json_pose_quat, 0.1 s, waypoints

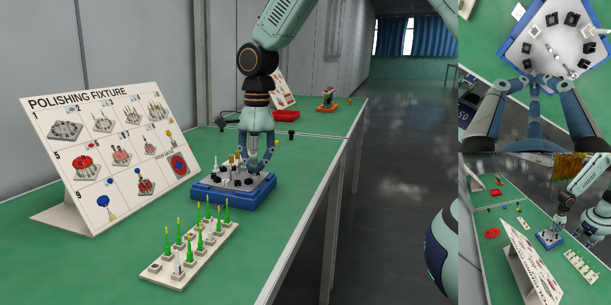R 433 -87 81, 0 2 -100, 24 -97 -2, 3, tips 0 -10 146, 8 5 147, -8 5 146. Base. Camera 174 649 347, 39 -88 -29, -91 -41 0
{"arm": {"position": [0.433, -0.087, 0.081], "rotation": [0.010, -0.993, -0.119, -0.002], "gripper": 0.003, "thumb": [0.000, -0.010, 0.146], "index": [0.008, 0.005, 0.147], "middle": [-0.008, 0.005, 0.146]}, "base": [0.000, 0.000, 0.000]}

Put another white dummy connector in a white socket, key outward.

{"arm": {"position": [0.433, -0.087, 0.086], "gripper": 0.012, "thumb": [0.000, -0.015, 0.146], "index": [0.014, 0.008, 0.147], "middle": [-0.013, 0.008, 0.146]}}
